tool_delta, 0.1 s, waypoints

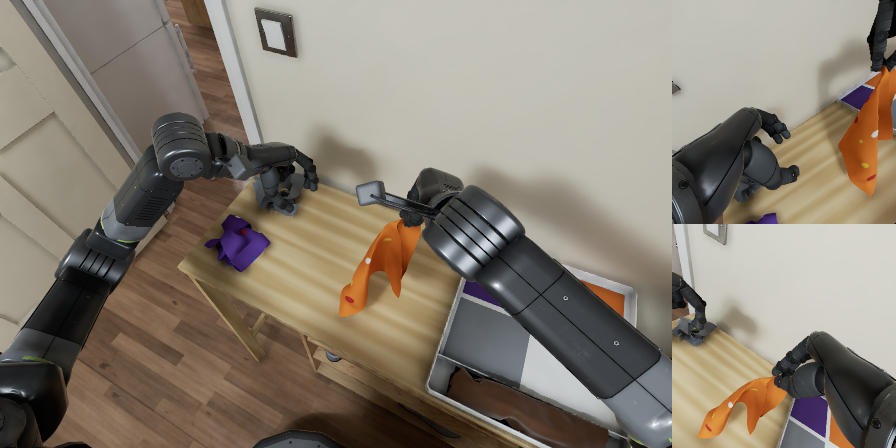R 92 461 342, -21 95 22, 31 -15 94, 0, tips 15 40 125, 24 50 126, 7 47 126, -10 43 56, -22 41 51. L -93 504 431, 31 95 -10, -63 12 -77, 42, tips 15 -18 124, 24 -75 125, 6 -75 125, -10 -40 66, -21 -39 60. Base. Camera 1613, -4 81 58, 100 5 0

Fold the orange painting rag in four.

R502500494500496500500t502515495i498493498m498493496r500500500l501499501 L497501513498514499501t500501500i500500500m500500500r500500500l500500500 B500500500
